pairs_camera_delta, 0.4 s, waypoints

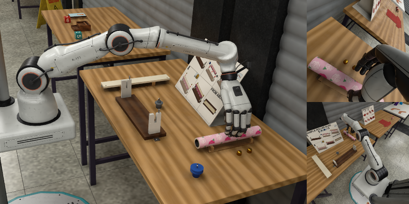R 322 95 1528, -12 79 60, 38 59 -71, 60, tips 21 26 177, 30 107 178, 6 107 178, -18 108 173, -39 111 155. Base. Camera 879, 5 -88 -47

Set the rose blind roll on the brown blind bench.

position x=-4 y=+43 z=+29 rotation rx=+0.6 ry=-0.2 rz=+0.3 thumb thumb_x=+0 thumb_y=-1 thumb_z=+0 middle middle_x=+0 middle_y=+0 middle_z=+0 ring ring_x=+0 ring_y=+0 ring_z=+0 little little_x=+0 little_y=+0 little_z=+0 | base forward=+0 left=+0 turn_left=+0.0
